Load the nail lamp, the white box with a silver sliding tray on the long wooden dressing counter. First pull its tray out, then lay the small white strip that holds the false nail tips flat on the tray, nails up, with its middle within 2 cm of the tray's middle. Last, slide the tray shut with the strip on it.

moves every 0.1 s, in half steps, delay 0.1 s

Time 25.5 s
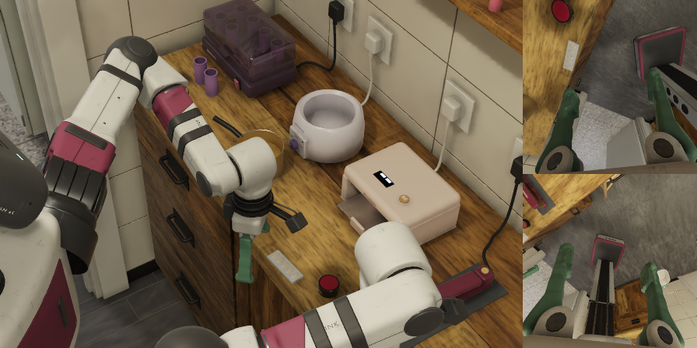C545 R533737399500600500476500403100e480691371 L494789490500600500476500403100e447712525

hold
L505502504501496498500
L514506512501492496500
L525512523501486493500
L536516535501478490500
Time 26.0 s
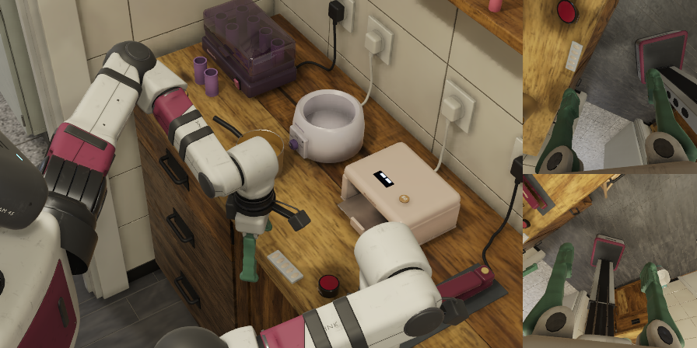C545 R533737399500600500476500403100e480691371 L497790492502600500480501402100e447715526

R500500500 L546520544502474486500
L554524551503470484500
L556526555504468483500
L556524555504468483500
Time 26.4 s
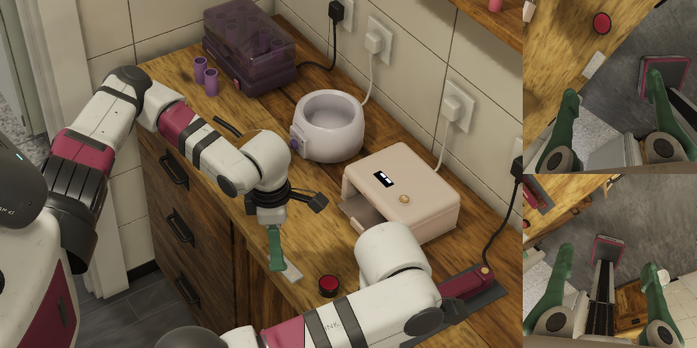C545 R533737399500600500476500403100e480691371 L507795502512599503501503400100e444727525

L556524555504468483500
L554524553503468481500
L557524553503468481500
L557524556504466483500
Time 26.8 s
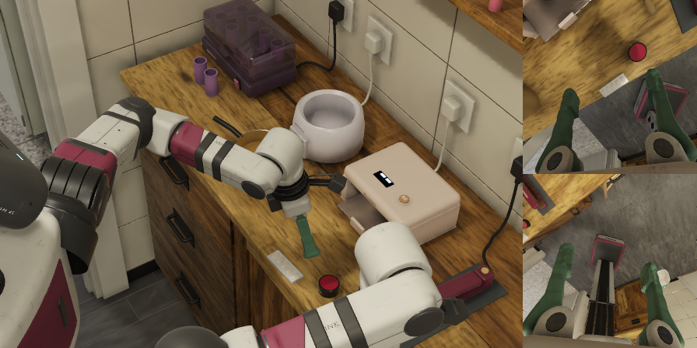C545 R533737399500600500476500403100e480691371 L521801516524597509528502404100e446743520

L553524552504468483500
L546520544506472484500
L536514535505478488500
L525508523503484490500
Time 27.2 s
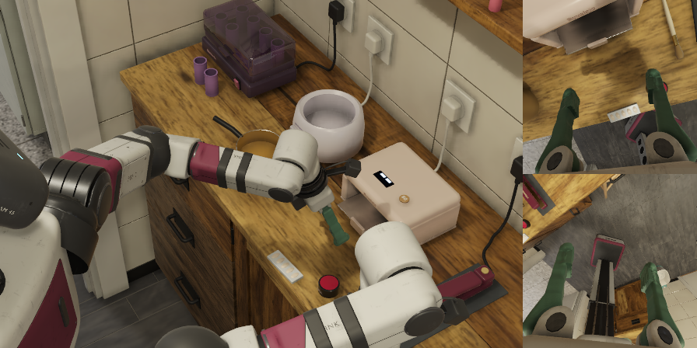C545 R533737399500600500476500403100e480691371 L530806525530594516546501411100e450751515

L515504513
hold
L502498501501498498500
L500498500
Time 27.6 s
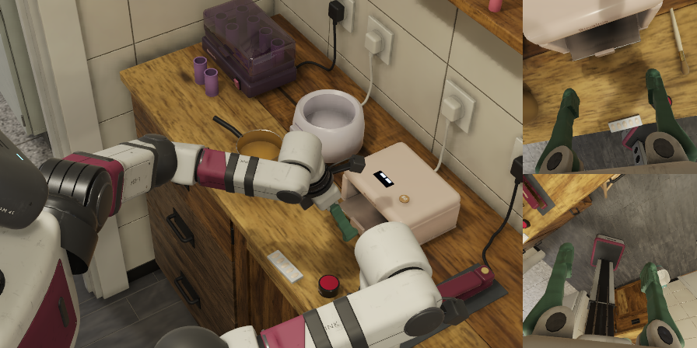C545 R533737399500600500476500403100e480691371 L532806528532593519551500414100e453753512

L500500500500500500490
L505508504
L515518507500500500469
L527532515
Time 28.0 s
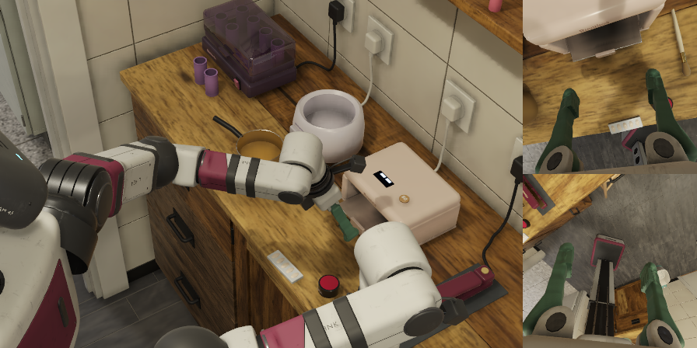C545 R533737399500600500476500403100e480691371 L533808528532593519551500414100e453754512

L539546522500498500463
L540546523
L536536520501500498474
L528526516
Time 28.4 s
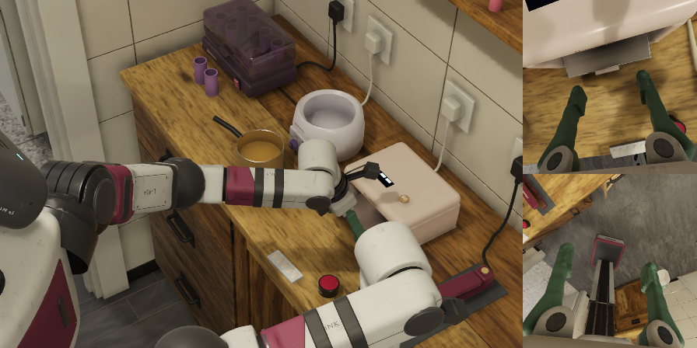C545 R533737399500600500476500403100e480691371 L541817533532593518552499414072e464758504

L522518514
L515510510
L506504505
hold
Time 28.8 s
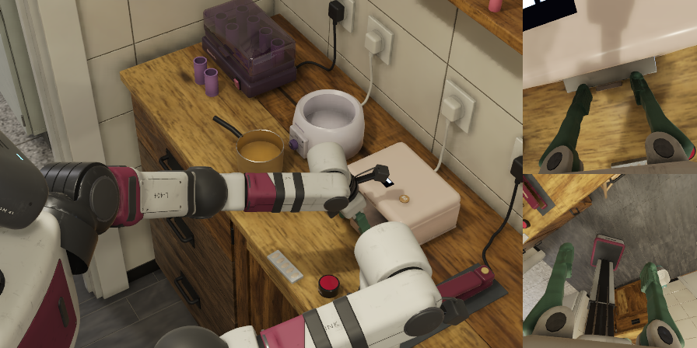C545 R533737399500600500476500403100e480691371 L545821535532593519551499414060e473758498

L500498500500500500470
hold
L502500501
hold
L500500500
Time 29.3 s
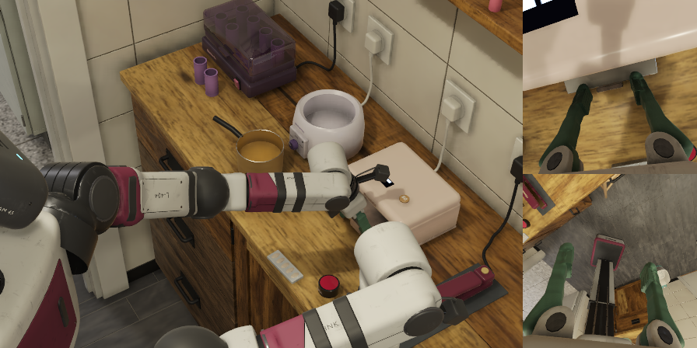C545 R533737399500600500476500403100e480691371 L546821536532593519551499414057e474757497

hold
hold
hold
hold
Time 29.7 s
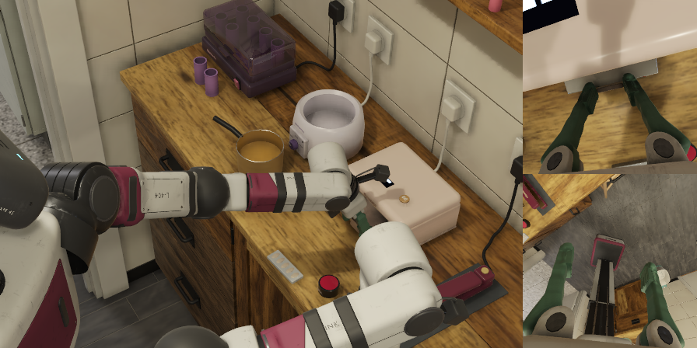C545 R533737399500600500476500403100e480691371 L546821536532593519551500414039e474757497

hold
hold
hold
L490498494
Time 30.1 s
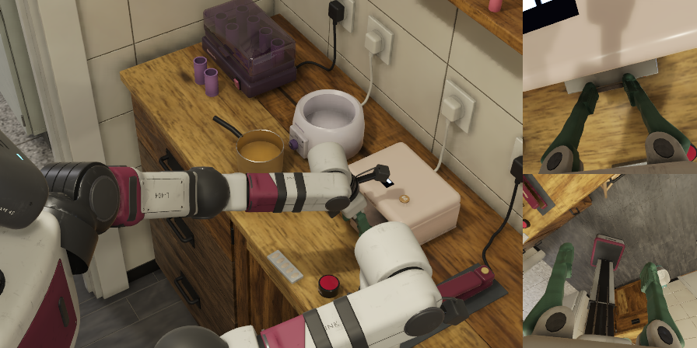C545 R533737399500600500476500403100e480691371 L546821536532593519551500414039e474757497

L476498485
L463498479
L452498473
L445498469
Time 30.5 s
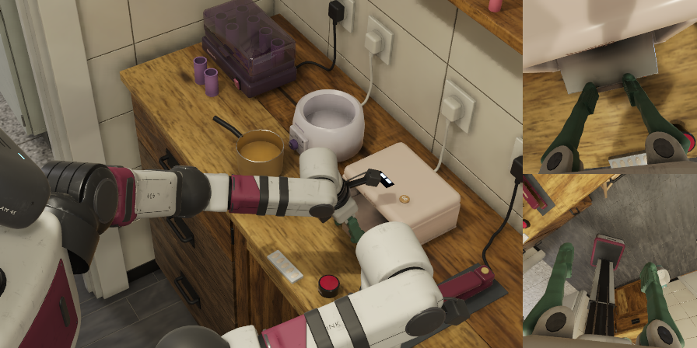C545 R533737399500600500476500403100e480691371 L540821532533593519552500414039e466760501

L442498467
L446498468
L451500472
L461500478
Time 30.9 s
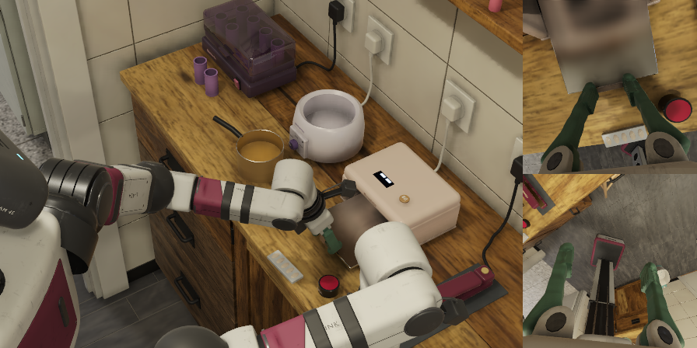C545 R533737399500600500476500403100e480691371 L529821525533592519552500414039e451763506

L473500485499500502540
L486500491499500502540
L495500496500500503540
L498500499500500503540
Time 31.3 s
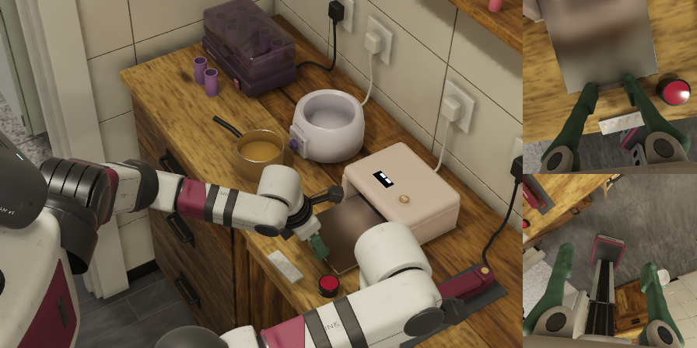C545 R533737399500600500476500403100e480691371 L524821522533593519552500414039e444763507

L500500500500500500540
L500498500500500500540
L500498500500500500540
L500500500500500500538
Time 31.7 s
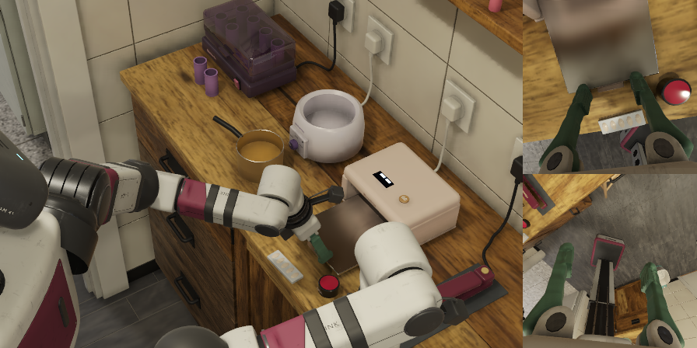C545 R533737399500600500476500403100e480691371 L524821523532593519552500414064e445763507

hold
hold
hold
hold
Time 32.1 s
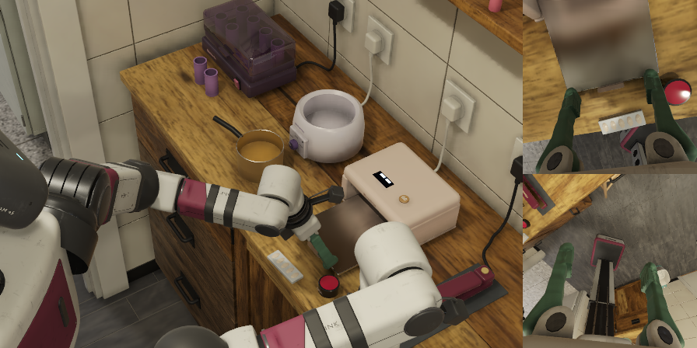C545 R533737399500600500476500403100e480691371 L524821523532593519552500414098e445763507

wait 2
L492490494
L482482487
L464482480499496502500
L453486471497492503500
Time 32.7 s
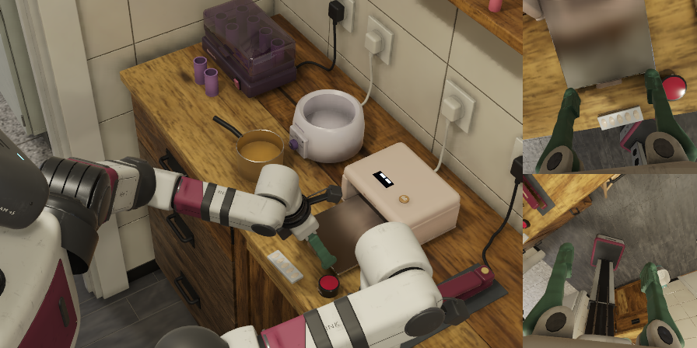C545 R533737399500600500476500403100e480691371 L522819521532593519552500414098e443762508

L452498470497488503500
L458512472496488505500
L474526481
L491534492500498503500
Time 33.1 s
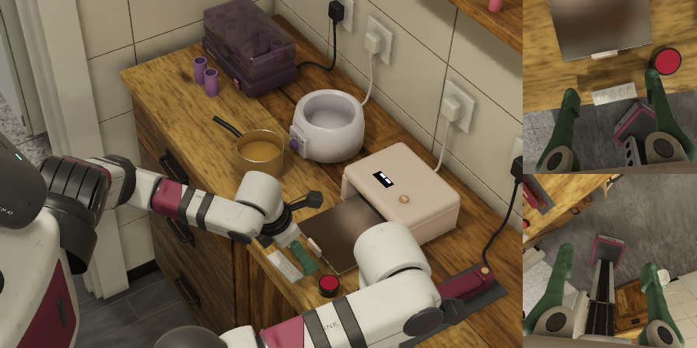C545 R533737399500600500476500403100e480691371 L511819515528594520559499419098e434764508

L500530497
L500520500
L498510499
hold
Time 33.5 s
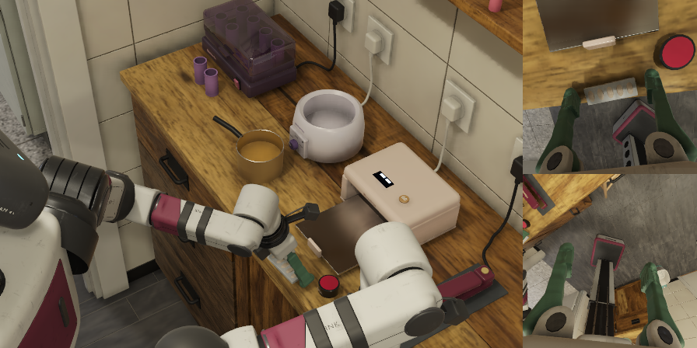C545 R533737399500600500476500403100e480691371 L511825514527594520559500419098e434767504

hold
L500500500500500500475
hold
hold
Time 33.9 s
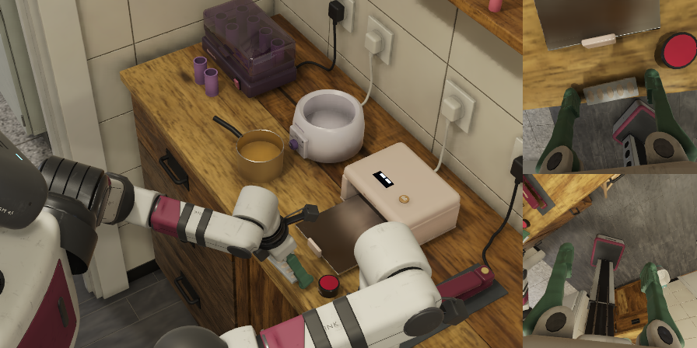C545 R533737399500600500476500403100e480691371 L511825514527594520559500419098e434767504

hold
L500498500
hold
hold
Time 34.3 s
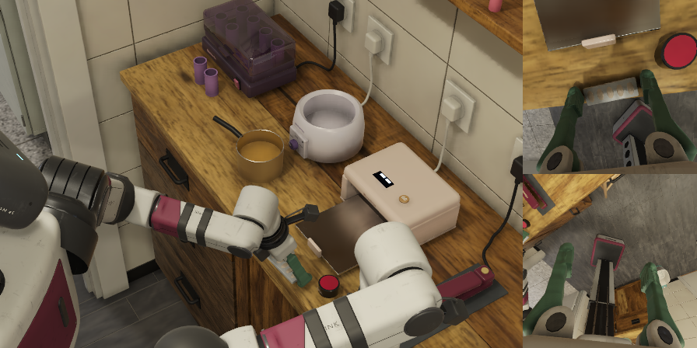C545 R533737399500600500476500403100e480691371 L511825514527594520559500419082e434767504

hold
hold
hold
L500500500500500500490
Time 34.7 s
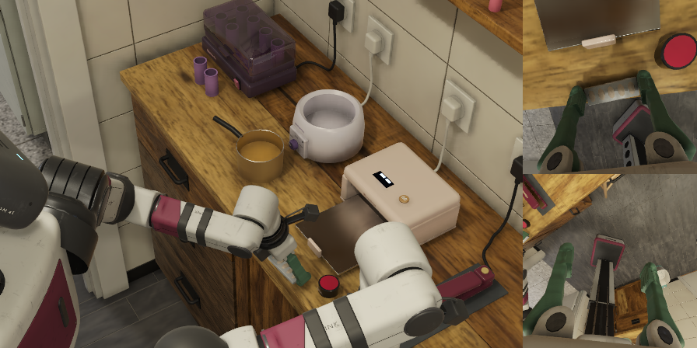C545 R533737399500600500476500403100e480691371 L511825514527594520559500419079e435767504

hold
L500498500
L500490500
L498480499
L498470499
L500466500
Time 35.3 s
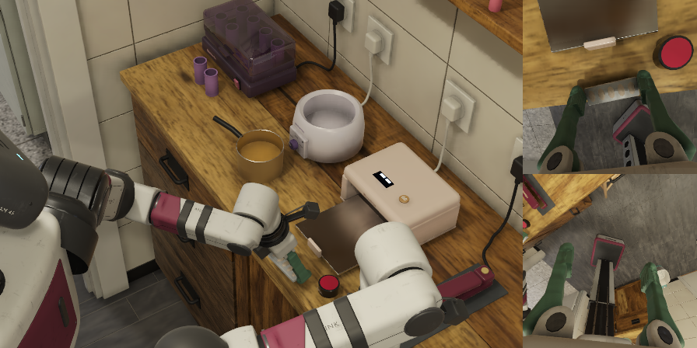C545 R533737399500600500476500403100e480691371 L511823514528594520559500419078e434766506

L499470502
L500478500
L500488500
hold
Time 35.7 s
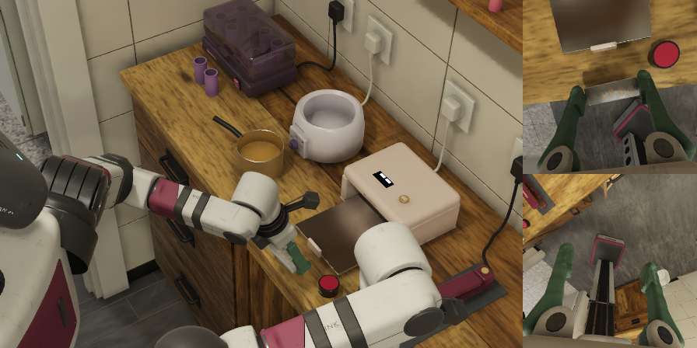C545 R533737399500600500476500403100e480691371 L511816514528594520559500419078e435761510

hold
L512500507
L527500515500502500500
L546498526500504500500
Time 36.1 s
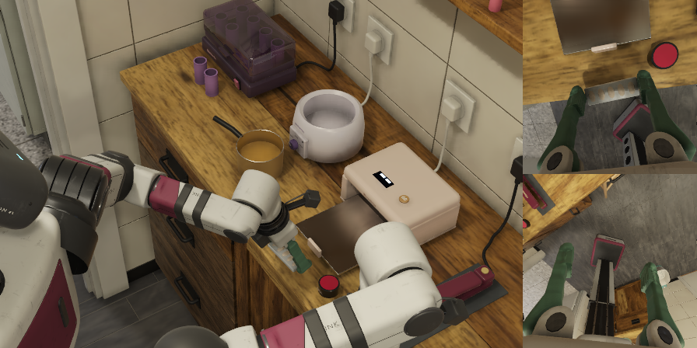C545 R533737399500600500476500403100e480691371 L512816515527594520559500419078e435761510

L559498536500506500500
L571500543500506500500
L578500547501506498500
L581498547501506498500
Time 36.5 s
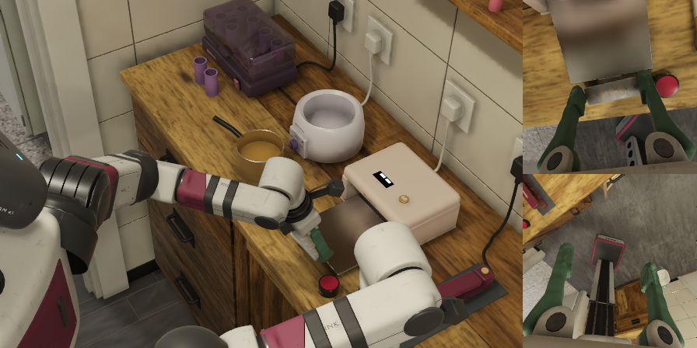C545 R533737399500600500476500403100e480691371 L524816522528594518556500417078e447760509

L575502545501506498500
L555516533501504498500
L533528520
L515526507
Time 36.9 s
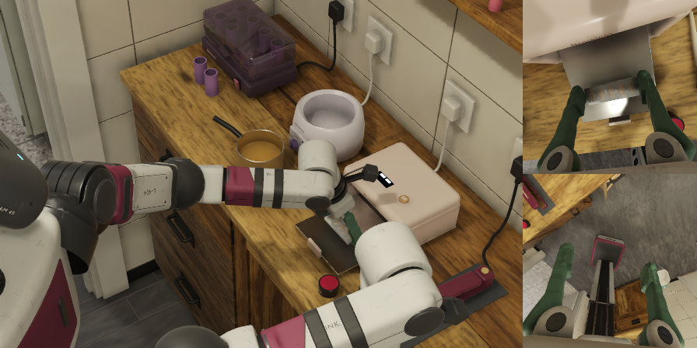C545 R533737399500600500476500403100e480691371 L540818532529594517552499415078e465758503

L504518501503502500515
L498510499
L498504499501500498500
hold
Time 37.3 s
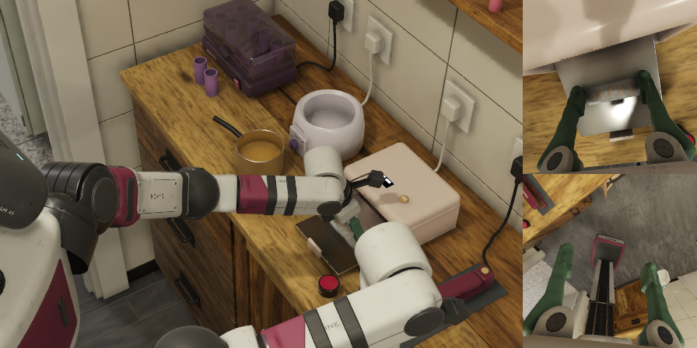C545 R533737399500600500476500403100e480691371 L542822533529594517551500414078e470759499

L500500500
hold
hold
hold
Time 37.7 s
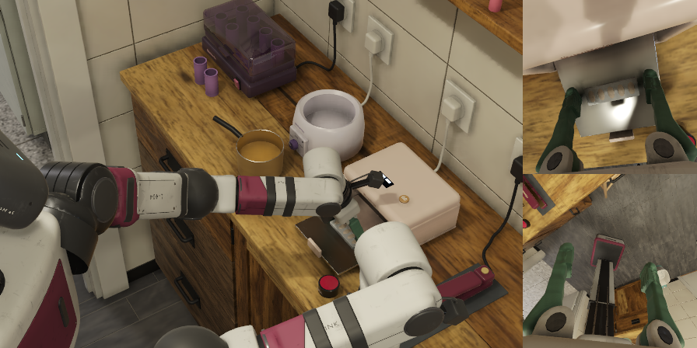C545 R533737399500600500476500403100e480691371 L542822533529594518552500414094e469760499

L488488495
L476480488500500500484
L460484477501500498500
L445492467501500496473
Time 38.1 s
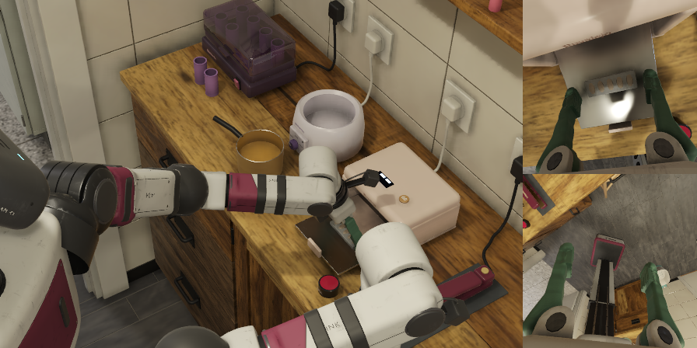C545 R533737399500600500476500403100e480691371 L538820531530594518552500414094e465760502

L440500466501500496500
L448506469500500497470
L462510476
L474510484
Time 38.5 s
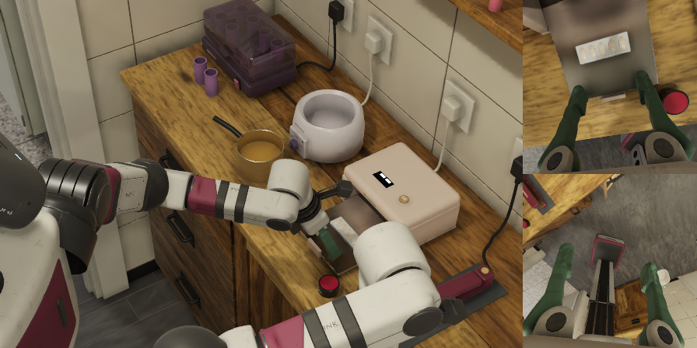C545 R533736399500600500476500403100e480691371 L526820524532593520552500415069e449762507

L485508490
hold
hold
L500498500500500500470
hold
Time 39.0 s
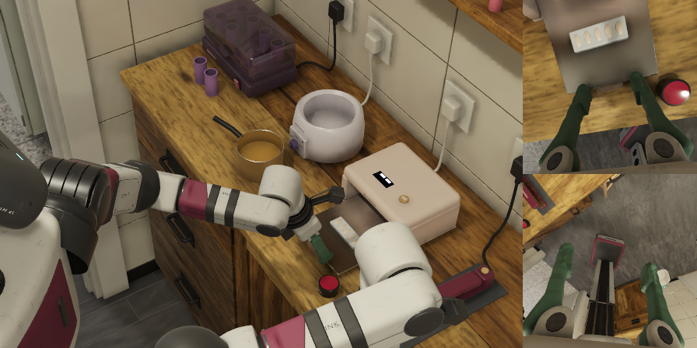C545 R533737399500600500476500403100e480691371 L524821522532593519552500414060e445763507

L500500500
hold
hold
hold
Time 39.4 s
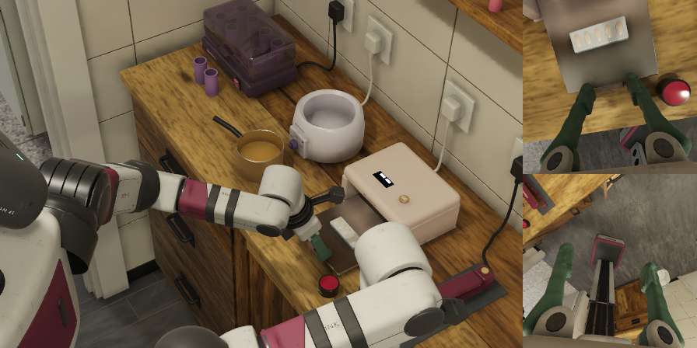C545 R533737399500600500476500403100e480691371 L524821522532593519552500415040e445763507

hold
hold
hold
hold
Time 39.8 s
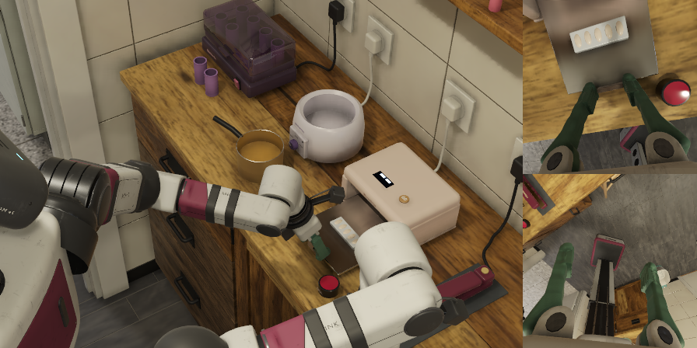C545 R533737399500600500476500403100e480691371 L524821522532593519552500415039e445763507

hold
hold
L509500505
L521500512
L536500520
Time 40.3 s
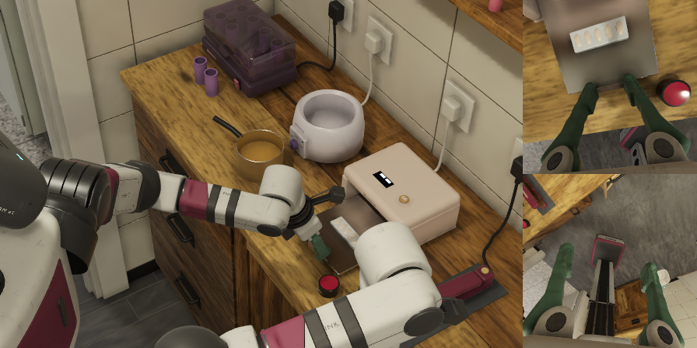C545 R533737399500600500476500403100e480691371 L525821523532593519552500415039e446763507

L546500526
L552500531
L554500532
L549500528
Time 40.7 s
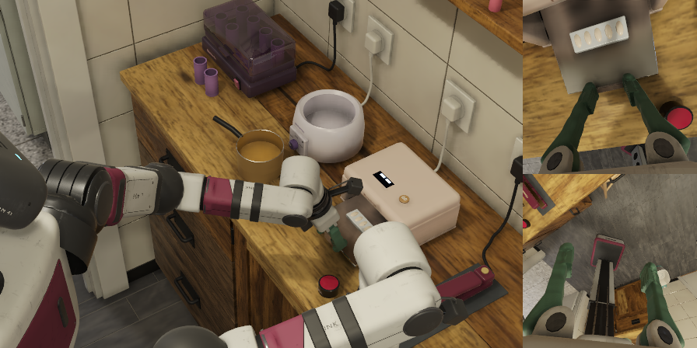C545 R533737399500600500476500403100e480691371 L534821528531593519552500414039e457762504

L540500523501500498500
L528500516
L518500510
L513500506
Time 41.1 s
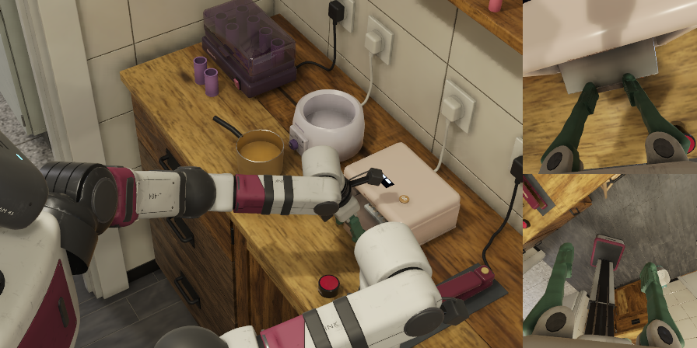C545 R533737399500600500476500403100e480691371 L543821534531593519552500414039e469759499

L509500505
L506500502
L504500501
L504500501
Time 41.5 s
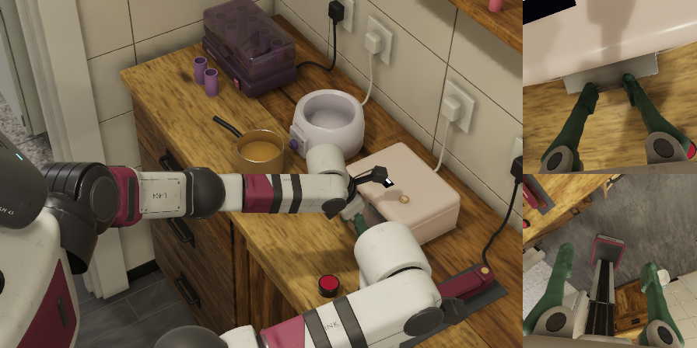C545 R533737399500600500476500403100e480691371 L545821535532593519552500414039e472758498

L504500501501500498521
L504500501
L504500501
hold
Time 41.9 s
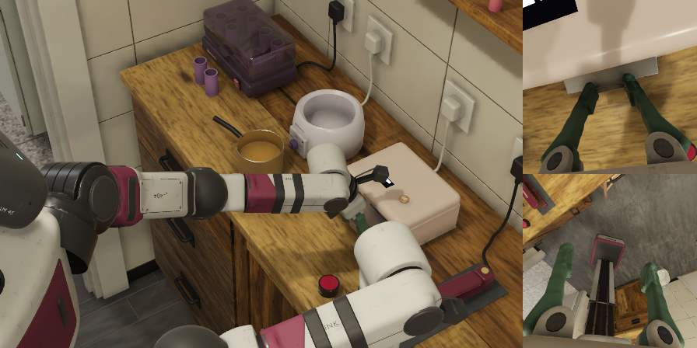C545 R533737399500600500476500403100e480691371 L545821535532593519552500414039e473758497

hold
hold
hold
hold
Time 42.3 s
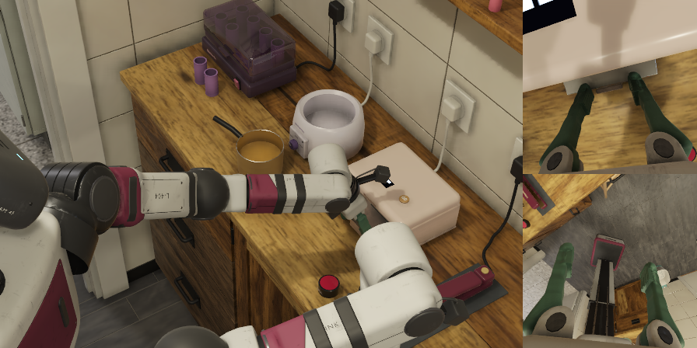C545 R533737399500600500476500403100e480691371 L546821535532593519552500414059e474758497

hold
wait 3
L497498500
hold
hold
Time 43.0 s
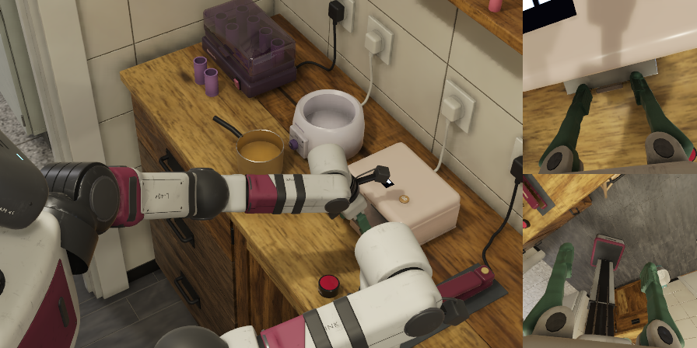C545 R533737399500600500476500403100e480691371 L546821535532593519552500414060e473758497

hold
L493490496500500500505
L482480490500500500516
L467466483
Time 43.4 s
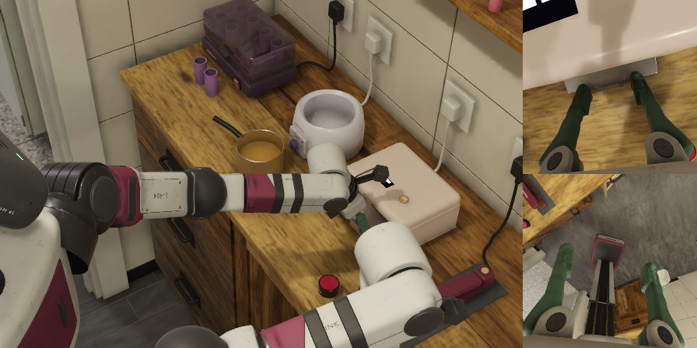C545 R533737399500600500476500403100e480691371 L545820535532593519552500414060e472758498

L457456477500500500528
L445448469499500502500
L439446464496500505525
L443452465
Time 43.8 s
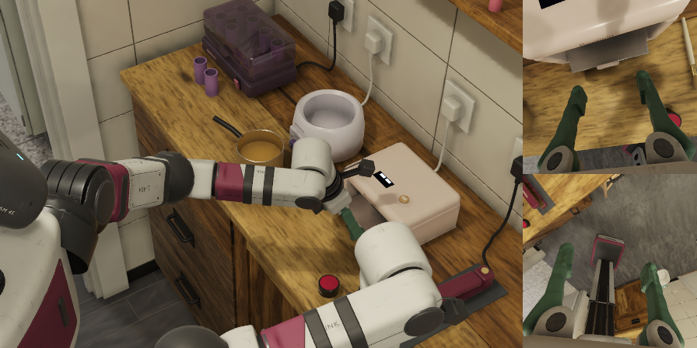C545 R533737399500600500476500403100e480691371 L536811530532593520552500415081e457757508

L450460469496502505511
L464472478
L476482485497500503500
L489492491
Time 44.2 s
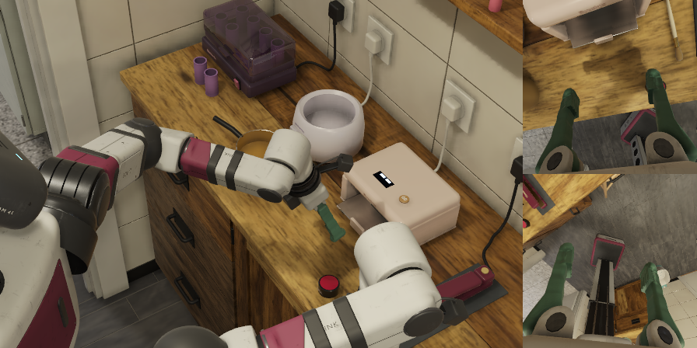C545 R533737399500600500476500403100e480691371 L525802524530594519551500414100e447747517

L497498497
hold
hold
hold
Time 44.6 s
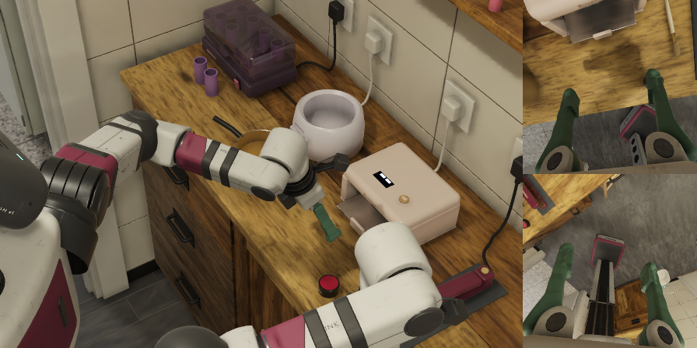C545 R533737399500600500476500403100e480691371 L524801523529594518552500414100e446746519

hold
L501498498
hold
hold
hold
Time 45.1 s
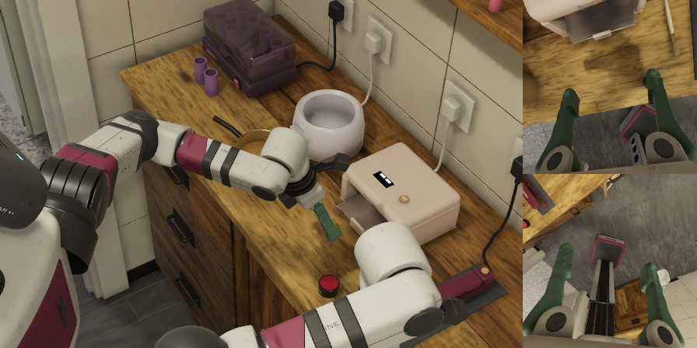C545 R533737399500600500476500403100e480691371 L524801522529594518552500414100e446746519

hold
hold
hold
hold
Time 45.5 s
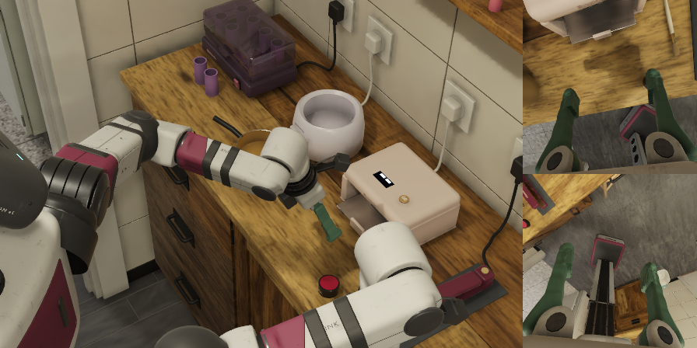C545 R533737399500600500476500403100e480691371 L524801522529594518552500414100e446746519

hold
hold
hold
hold
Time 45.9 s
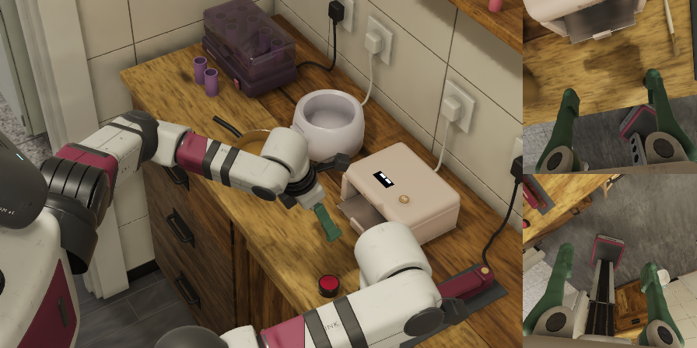C545 R533737399500600500476500403100e480691371 L524801522529594518552500414100e446746519

done
